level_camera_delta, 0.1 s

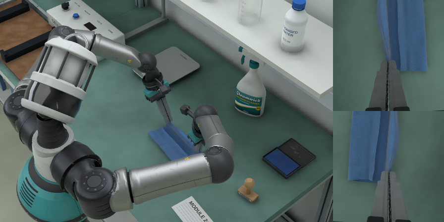R 74 1360 1194, -7 95 30, 81 -12 57, 2. L -23 1359 1329, 29 93 -20, -81 13 -57, 2. Camera 1412, -1 71 71, 100 2 0

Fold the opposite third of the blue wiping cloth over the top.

R478501486510500486498 L478501483508500486498
